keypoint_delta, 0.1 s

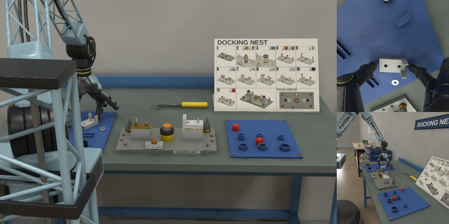R -314 721 1600, 0 100 0, 62 0 79, 79, tips 0 -52 176, 30 122 159, 0 50 178, -30 125 157. Base. Camera 750, 0 40 92, 100 1 0

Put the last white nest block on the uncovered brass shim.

R501503499496500497502500504t500500500i500503497m500500500r500500500 B500500500
